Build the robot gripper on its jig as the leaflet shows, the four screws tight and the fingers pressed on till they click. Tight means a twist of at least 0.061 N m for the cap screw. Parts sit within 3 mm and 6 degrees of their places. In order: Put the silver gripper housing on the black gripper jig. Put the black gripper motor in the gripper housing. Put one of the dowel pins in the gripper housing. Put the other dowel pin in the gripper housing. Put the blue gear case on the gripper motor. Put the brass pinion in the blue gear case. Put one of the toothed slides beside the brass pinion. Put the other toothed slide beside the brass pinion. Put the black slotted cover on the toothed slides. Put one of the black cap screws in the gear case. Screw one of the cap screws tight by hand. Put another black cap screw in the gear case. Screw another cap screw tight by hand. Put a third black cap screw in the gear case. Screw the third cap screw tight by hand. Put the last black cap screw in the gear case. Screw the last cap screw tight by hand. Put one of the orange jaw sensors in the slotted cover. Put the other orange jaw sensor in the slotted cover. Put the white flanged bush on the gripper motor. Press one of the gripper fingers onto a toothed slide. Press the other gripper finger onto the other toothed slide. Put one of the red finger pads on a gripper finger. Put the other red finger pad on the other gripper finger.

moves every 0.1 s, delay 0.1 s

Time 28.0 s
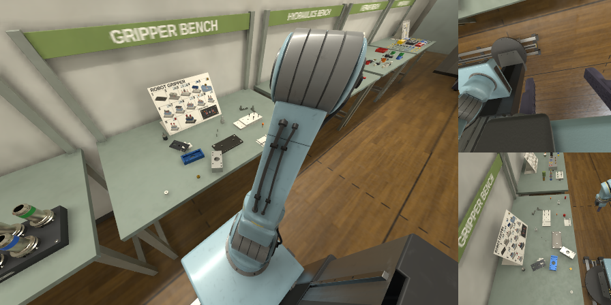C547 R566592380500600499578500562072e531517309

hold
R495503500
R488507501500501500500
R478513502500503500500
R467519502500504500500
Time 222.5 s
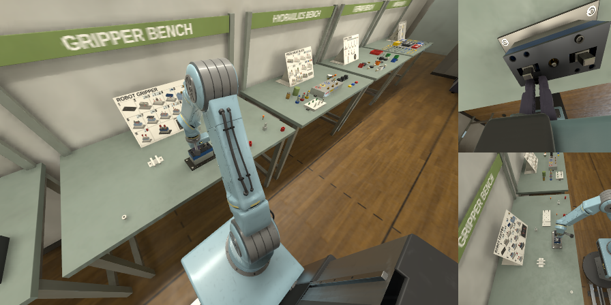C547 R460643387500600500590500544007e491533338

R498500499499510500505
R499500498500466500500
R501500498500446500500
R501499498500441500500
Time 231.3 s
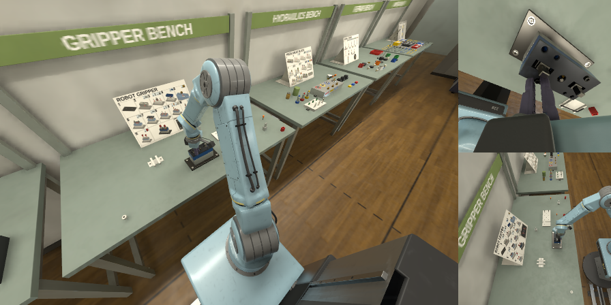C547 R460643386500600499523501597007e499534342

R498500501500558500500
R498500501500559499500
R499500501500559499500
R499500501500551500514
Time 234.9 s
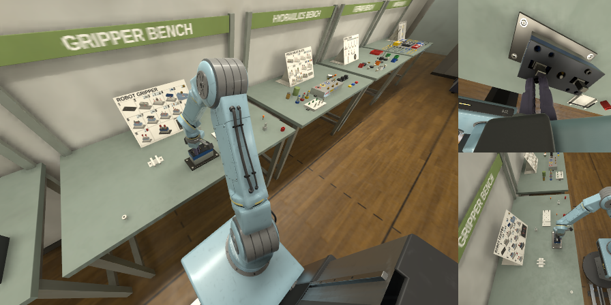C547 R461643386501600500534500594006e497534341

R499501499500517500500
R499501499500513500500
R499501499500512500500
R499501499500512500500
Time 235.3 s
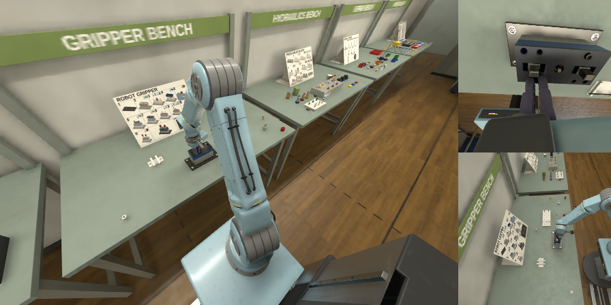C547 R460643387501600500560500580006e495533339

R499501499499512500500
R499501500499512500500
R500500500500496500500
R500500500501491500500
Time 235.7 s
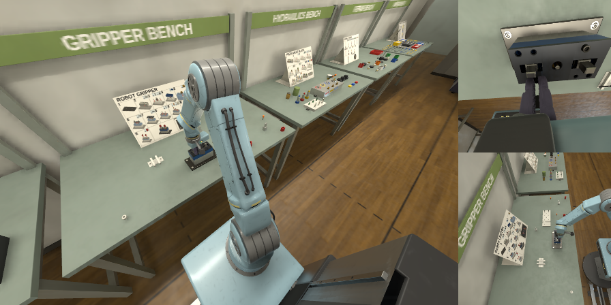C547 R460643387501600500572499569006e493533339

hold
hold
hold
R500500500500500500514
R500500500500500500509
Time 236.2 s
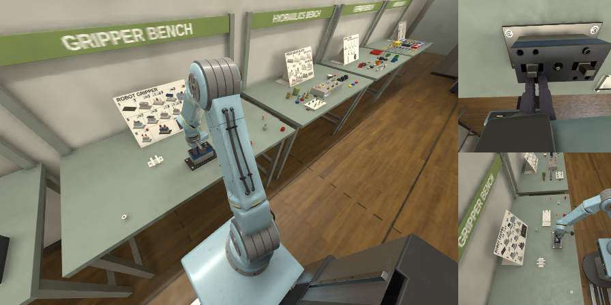C547 R460643387501600500566499575006e494533339

hold
hold
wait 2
R500499500
R499497499
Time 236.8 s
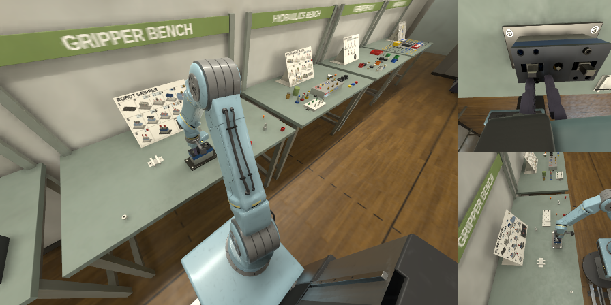C547 R460643387501600500566499575015e494533339

R500491500
R502484503500500500509
R511481515500499500500
R520482527500497500500
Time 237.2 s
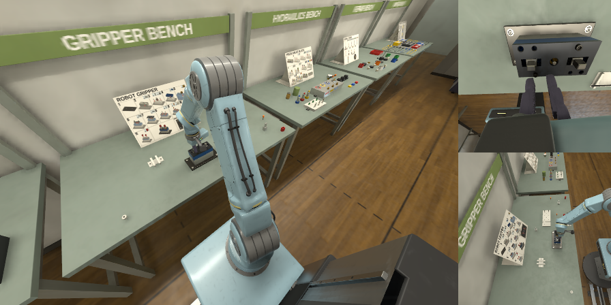C547 R461638388501600501566499575022e495532337

R529487539500495500500
R534493545500494500500
R536498548499494500500
R536499547499494500500
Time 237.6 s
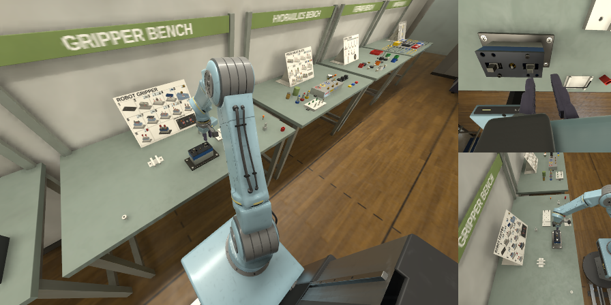C547 R474633405501600500560499580024e502534342

R536500547500493500500
R536500548501492500500
R536500548500492500500
R536501547500492501500
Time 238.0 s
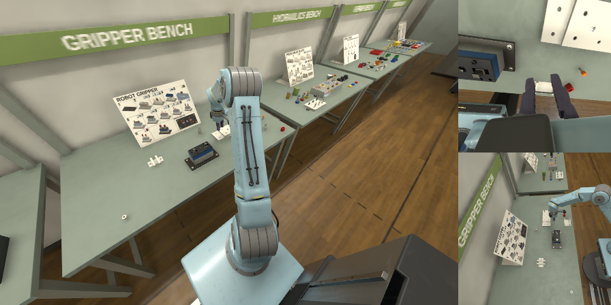C547 R490633426501600500551500586024e510542354

R537502548500493500500
R536503547500493500500
R533507545500494500500
R532512541501495500500
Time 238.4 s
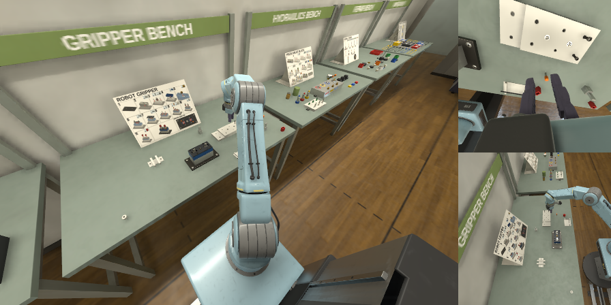C547 R506634447500600499541501591024e517556368

R526521535501495500500
R522531529500496500500
R513533519500497500500
R505525508
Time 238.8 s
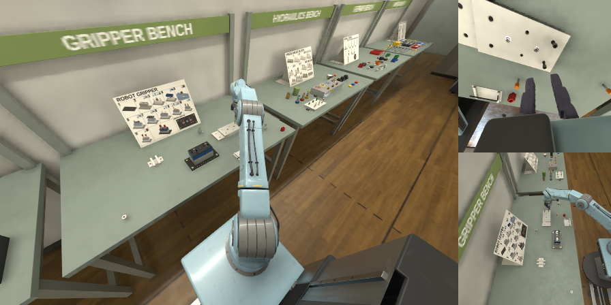C547 R517645460500600498535501594024e521578379

R501513502
R501506501
hold
hold
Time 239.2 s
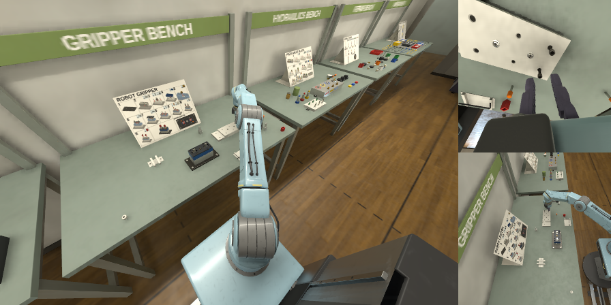C547 R518650462500600499535501594024e521584381

hold
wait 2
R501504500500499500500
R502507500
R502509500
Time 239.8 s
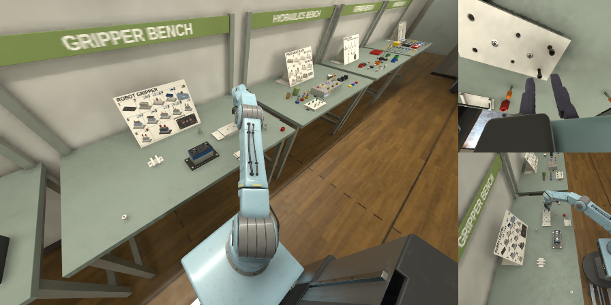C547 R518651462500600499534501594024e522584382

R501508500
R501506502
R501504503
hold
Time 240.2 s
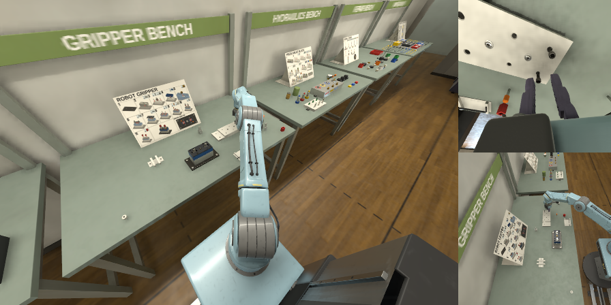C547 R519654462500600499534501594024e522586382

hold
hold
R500500500500500500476
hold
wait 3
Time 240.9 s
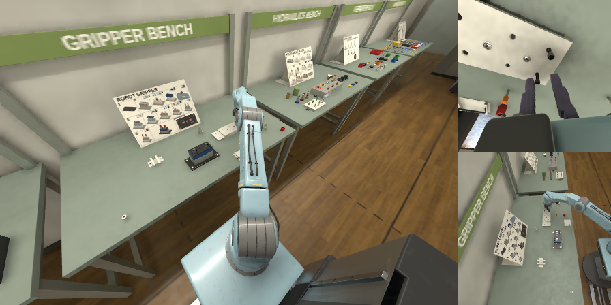C547 R519654462500600499534501594024e522587382

hold
hold
hold
hold
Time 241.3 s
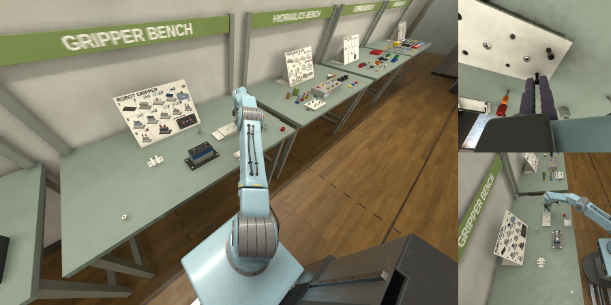C547 R519654462500600499534501594007e522587382

hold
hold
hold
R500491500
R499482499
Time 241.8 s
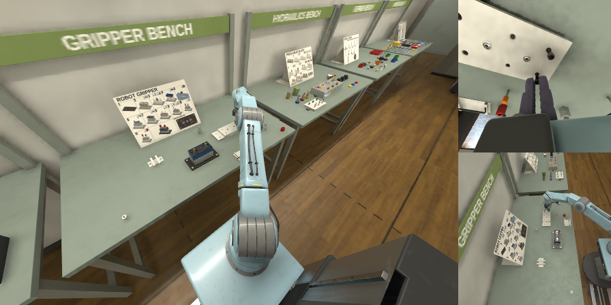C547 R519654462500600499534501594007e522587382

R496475493
R491474487
R485477478
R480484471
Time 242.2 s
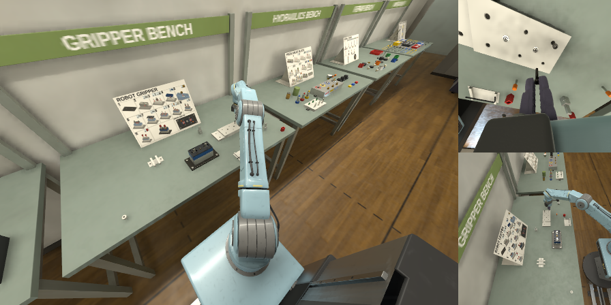C547 R516643459500600499534500594007e521578379

R477486466
R472487460
R468488454
R467490452e492461470
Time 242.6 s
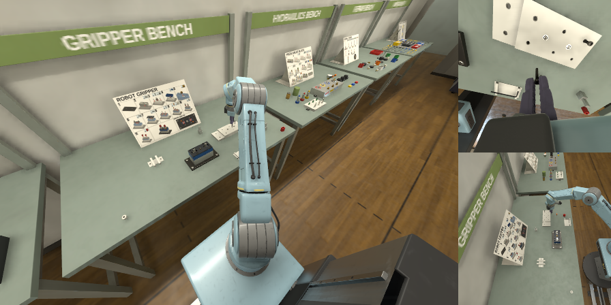C547 R505637443500600500534500594007e518558369

R467491451
R467491451
R466491451
R467492451
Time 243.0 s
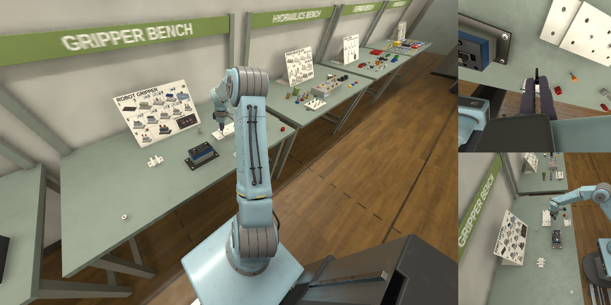C547 R490633421500600500534500594007e514542355

R467493452
R470496457
R474500463
R482505474
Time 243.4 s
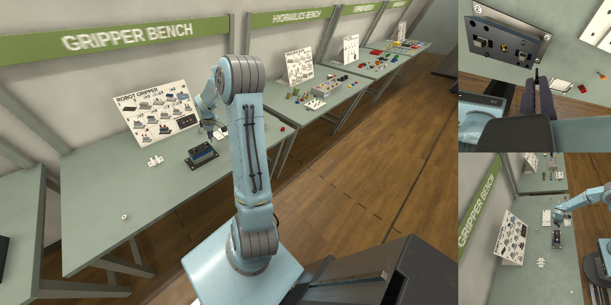C547 R476631401500600500534500594007e508533343

R490507485
R496504494
R499501498
hold
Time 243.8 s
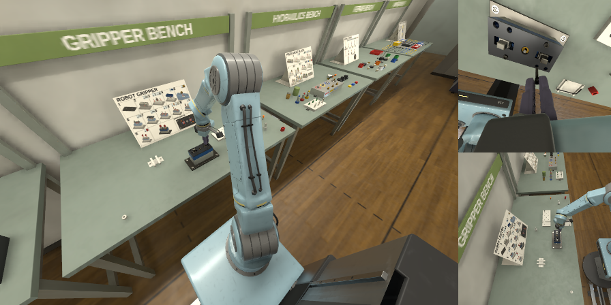C547 R472633395500600499534501594007e505531340

hold
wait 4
R500502501
R500503501
R500503500499500500500
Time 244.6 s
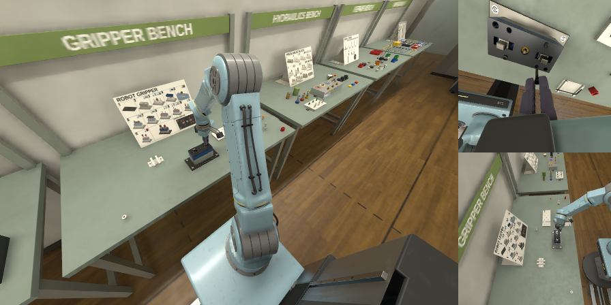C547 R472633396500600499534501594007e505531340

R500502500
R500503501
R500503500
R500503499
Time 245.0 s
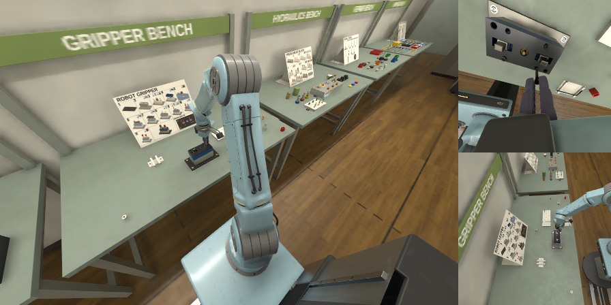C547 R472635396500600498534501594007e505532341

R500502500
R500502500
R500502500
R500502500
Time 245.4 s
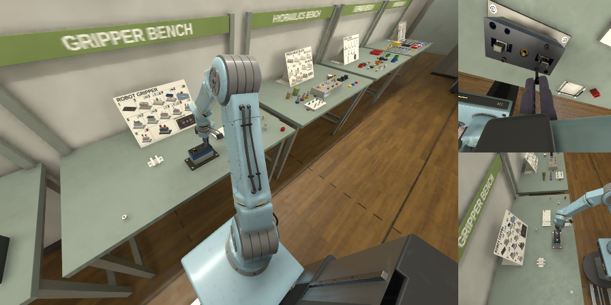C547 R472635396500600498534501594007e505532341

R500502500
R500502500
R500502500
R500502500
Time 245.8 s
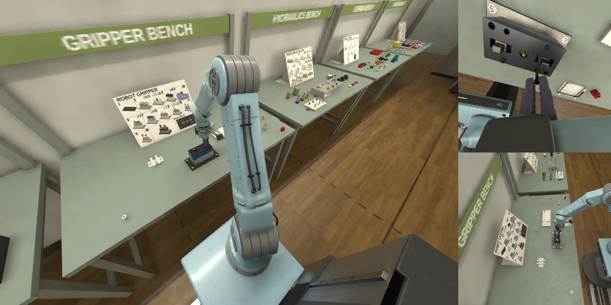C547 R472636396500600498534501594007e505532342

R500502500
R500503500
R500505500
R500506500
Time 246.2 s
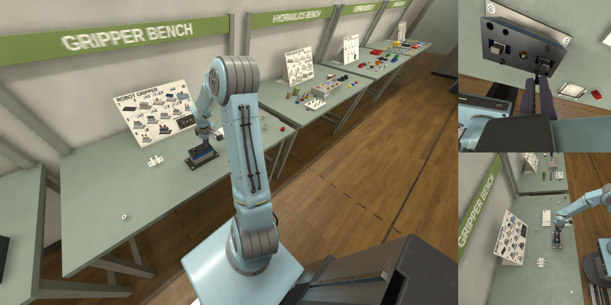C547 R472638396500600498534502594007e505533342

R500505500
R500505500
R500506500
R500506500
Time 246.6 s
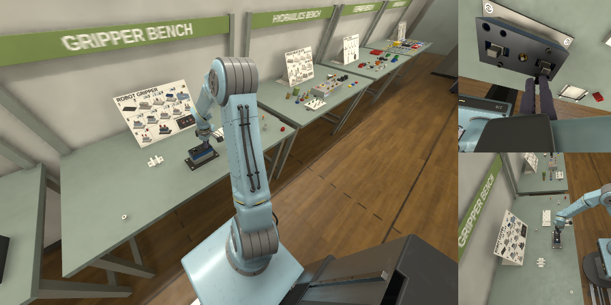C547 R472640396500600498534501594007e504534343

R500505500
R500503500
R500502500
R500502500
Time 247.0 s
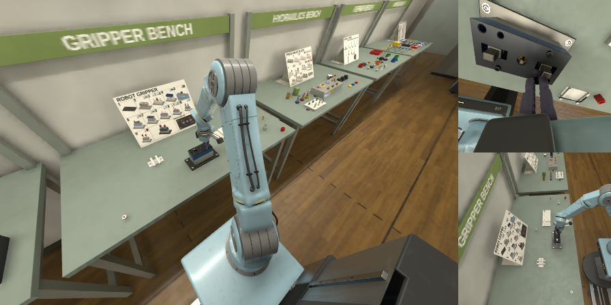C547 R472642396500600498534501594007e504535345

R500502500
hold
R500501500
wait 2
R499501500500522500500
R499501500501545500500
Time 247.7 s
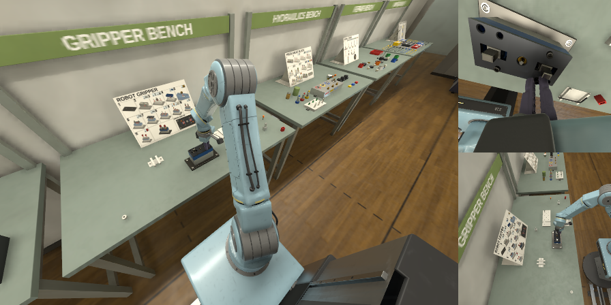C547 R472643396500600498534501594007e504535345

R498501501501553499500
R499501501500554499500
R499501501500554500500
R499501501500553500500
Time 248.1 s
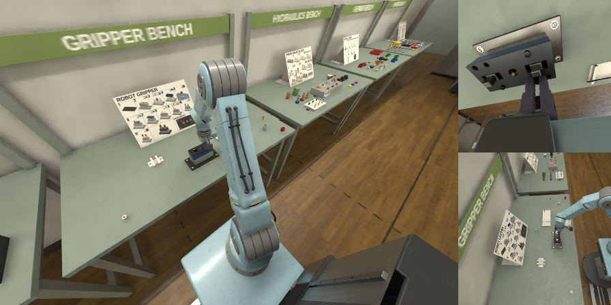C547 R472643396500600500588500548007e497534342

R499501501499553500500
R500501501499546500514
R499501500499507500504
R498501499500464500500
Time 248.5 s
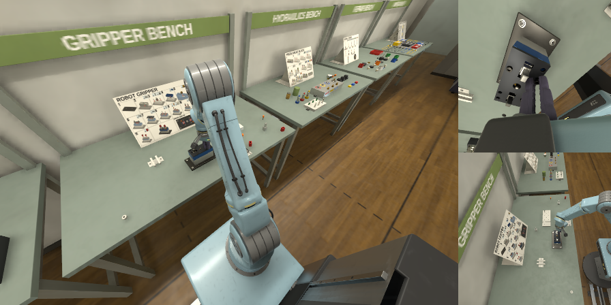C547 R472643397501600499596499474009e490535339

R500500499500444500500
R500500497500441500500
R501500497500441500500
R502499498500441501500
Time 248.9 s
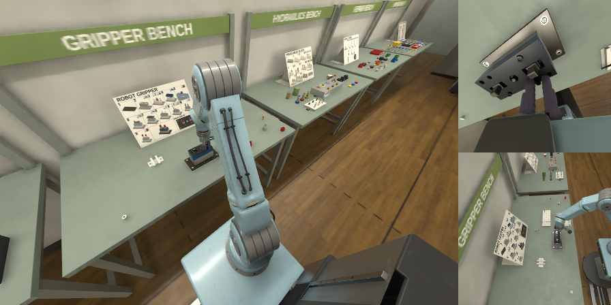C547 R471643396501600499591500541011e496535342

R502500499500442501500
R503500500500450500489
R501500500500491500500
R499500501500535500500
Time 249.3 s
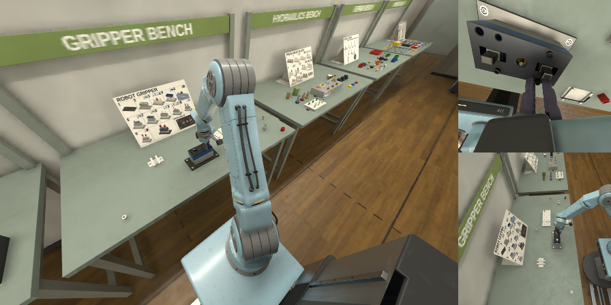C547 R472643395500600499530501595011e504535345

R498500501500556500500
R498500501500560500500
R498500501500559499500
R499500502500558499500
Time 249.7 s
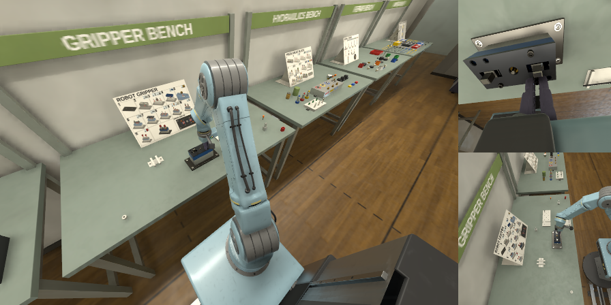C547 R472643396500600499583500555006e497535342

R499500502500559500500
R499500502500550500515
R499500500500509500505
R499500499500465500500
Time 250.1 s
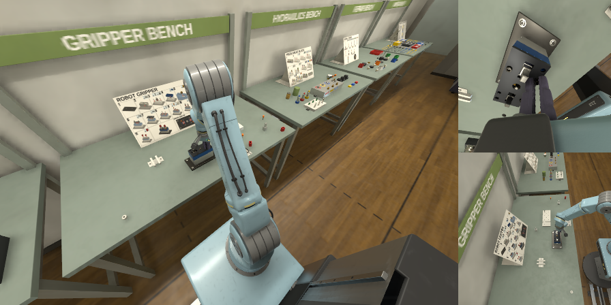C547 R472643397501600500597499475009e489535339

R501500499500445500500
R500500498500442500500
R501500497500442500500
R502500497500441500500
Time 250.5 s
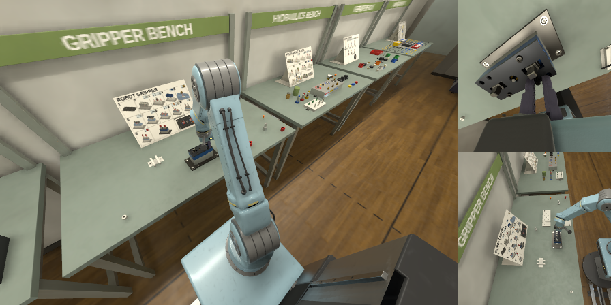C547 R472643396501600499591500541012e495535342

R502500499500440500500
R502500500500449500488
R501500501500491500500
R499500501500535500500
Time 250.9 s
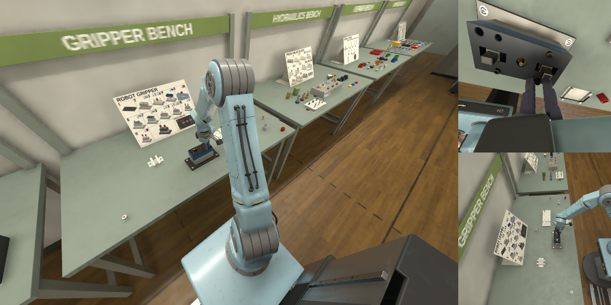C547 R472643395501600499530500596009e503535344

R498500501500555500500e487499495
R498500501500559500500
R499500501500560500500
R499500502500559500500
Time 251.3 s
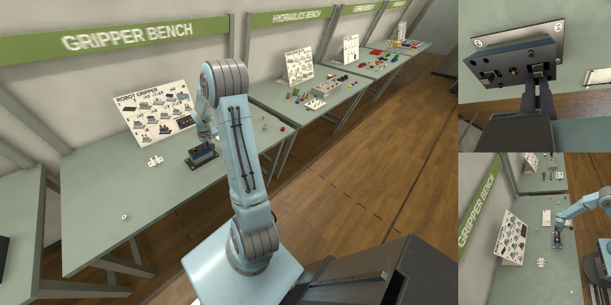C547 R472643396501600499583500556007e498535343

R499500502500559500500
R499500501500550500515
R499500500500510500504
R499500499500465500500
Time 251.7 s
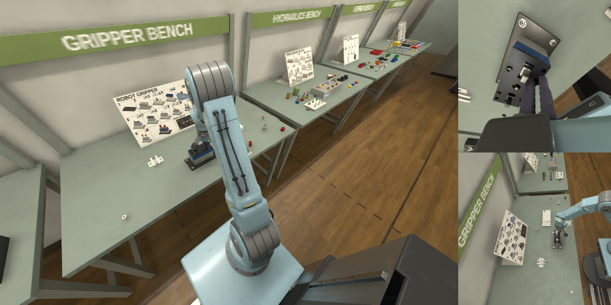C547 R472643397501600500597499475008e490535340

R500500498500445500500
R500500497500441500500
R501500498500441500500
R502500498500440500500
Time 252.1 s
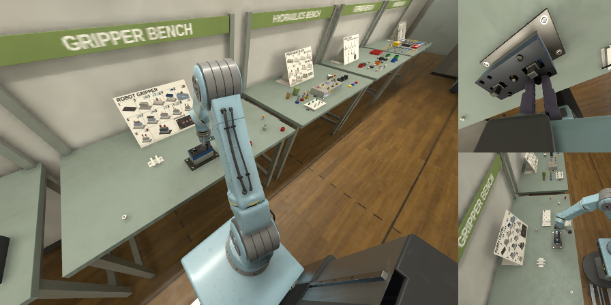C547 R471643396501600500591500541011e496535342

R502500499500442500500
R502499500500450500489
R501500501500491500500
R499500501500535500500
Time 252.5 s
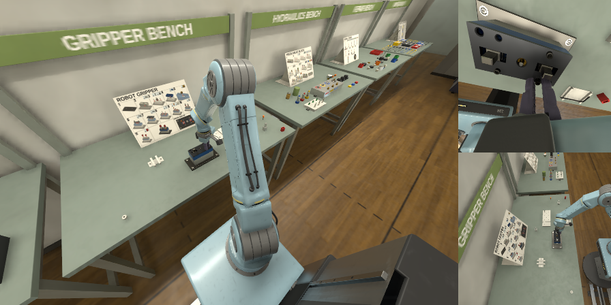C547 R472643395501600499530500595008e504535345

R499500501500556500500
R499500501500559500500
R499500501500559500500
R499500501500558500500
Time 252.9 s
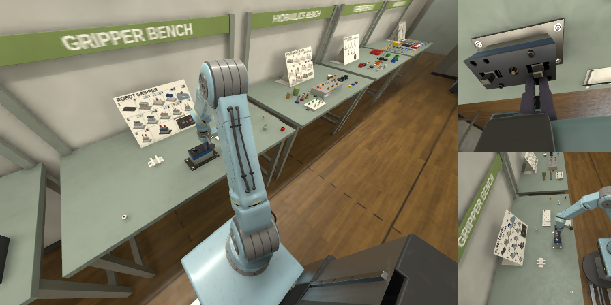C547 R472643396500600500583500555007e498535342

R499500501499559500500
R499500501499551500514
R499500500500509500504
R499500499500465500500
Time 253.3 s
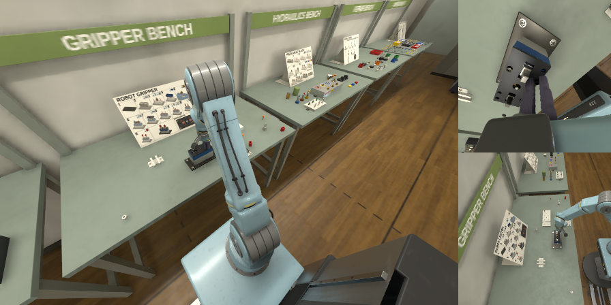C547 R472643397501600499597499474010e490535340

R501500498500445500500
R500500498500441500500
R501500498500441500500
R502500498500442500500
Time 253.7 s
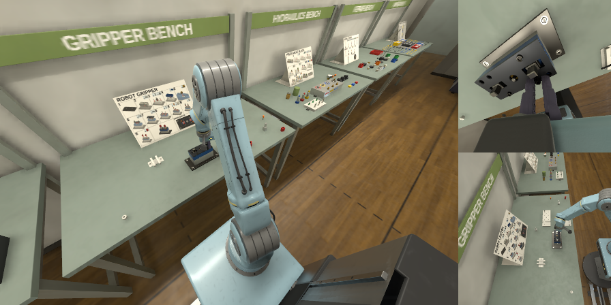C547 R472643396501600499591500541011e496535342

R502500498500441500500
R502500500500449501489
R501500501500490501500
R499500501500535500500
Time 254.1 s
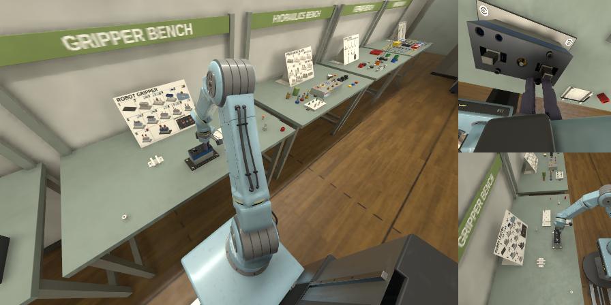C547 R472643395500600499530501596011e504535345

R499500501500556499500
R499500501500560500500
R499500501500559500500
R499500501500558500500
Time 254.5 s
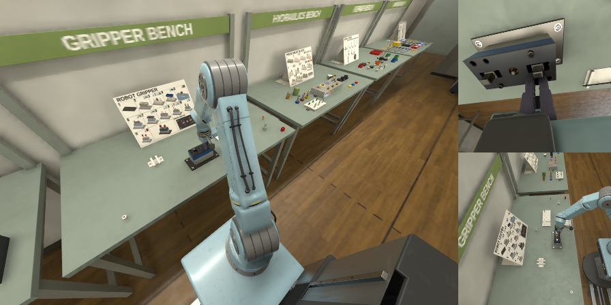C547 R472643396500600500583500555007e498535342

R499500501499559500500
R499500501499554500500
R499500501499534500500
hold
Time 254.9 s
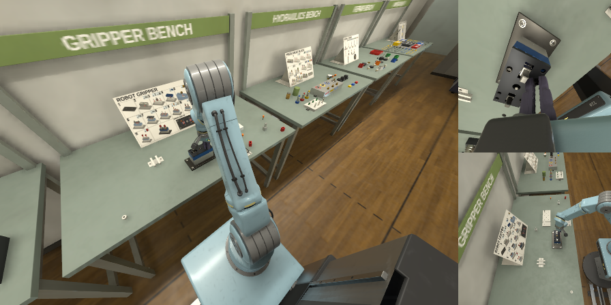C547 R472643397500600500596500473006e489535339

R499500500500501500500
hold
hold
R498499499500479500514
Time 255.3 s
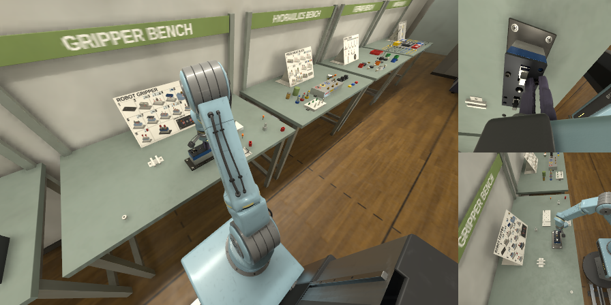C547 R472643397501600499592499462006e488535339

R496499498500459500505
R497499498500452500500
R500500498500452500500
R501500498500453500500
